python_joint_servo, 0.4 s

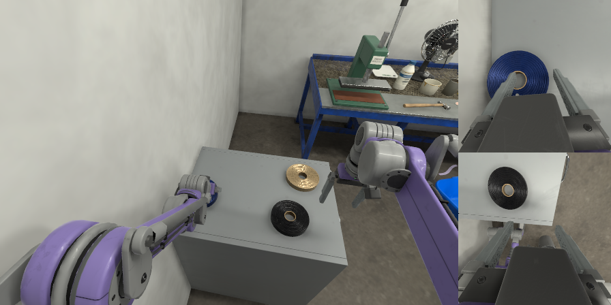R joints 7 10 89 1 80 -7, 453 -233 220, 0 0 -100, 0 -100 0, 80. L joints 1 20 128 1 44 -2, 547 185 56, 59 0 -81, 0 -100 0, 70. Torso joints 205. Camera 41 15 774, 70 13 -70, 18 -98 0
right.servo_j([0.120, 0.169, 1.557, 0.022, 1.390, -0.122])
right.gripper.move(0.080)
left.servo_j([0.019, 0.342, 2.235, 0.022, 0.763, -0.027])
left.gripper.move(0.070)
torso.move(0.205)

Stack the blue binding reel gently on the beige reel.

left.servo_j([0.019, 0.404, 2.313, 0.021, 0.764, -0.027])
